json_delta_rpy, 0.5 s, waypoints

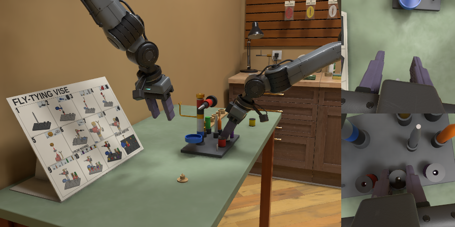R 215 16 45, 34 33 -88, 71 -71 0, 26. L 94 298 179, 26 -33 -91, -80 -60 0, 44. Base. Camera -839 594 424, 92 -32 -24, -33 -94 -3

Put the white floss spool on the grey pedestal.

{"right": {"position": {"x": -0.1, "y": -0.4, "z": -3.6}, "rotation": {"roll": 0.0, "pitch": 0.1, "yaw": 0.0}, "grip": 0.22}, "left": {"position": {"x": -0.1, "y": 0.2, "z": 0.0}}}
